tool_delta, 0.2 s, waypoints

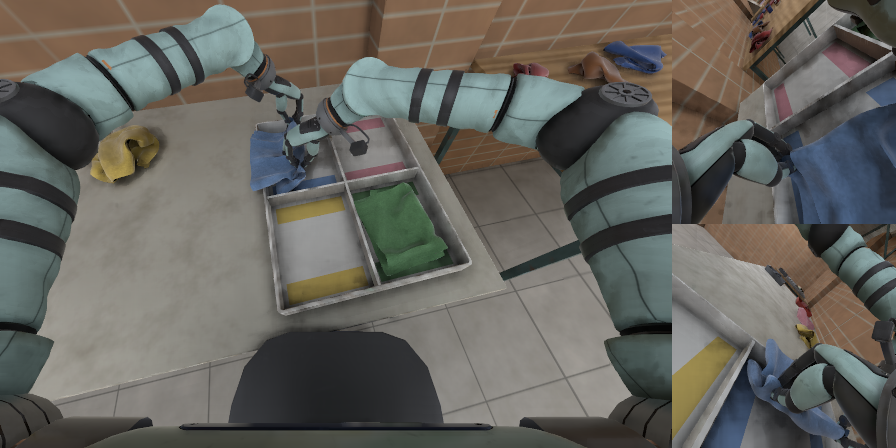R -78 381 346, -17 99 0, -99 -17 0, 0, tips 12 34 103, 14 47 104, 3 46 104. L -112 383 481, -11 99 -8, -82 -13 -55, 0, tips 13 -37 103, 21 -47 105, 4 -45 105. Base. Head 0 49. Camera 450, 0 89 46, 100 0 0

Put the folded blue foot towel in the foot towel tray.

R498485504501500500499t504520491i502486494m500494497 L503488504502499500500t502482491i496513493m500507497 B500500500
